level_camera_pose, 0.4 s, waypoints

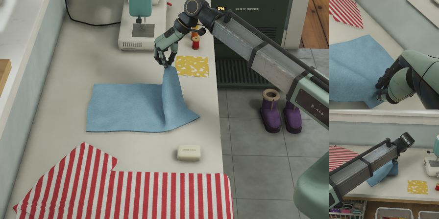R 19 1190 1593, -2 100 -1, -95 -2 -30, 1, tips 15 35 126, 25 50 126, 6 52 126, -10 44 55. Camera 1319, 1 66 75, 100 -1 0
R505797648498600499405498470001t500500500i500500500m500500500r500500500

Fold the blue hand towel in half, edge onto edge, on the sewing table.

R478797650498600499403498474000t501516495i497492497m499492496
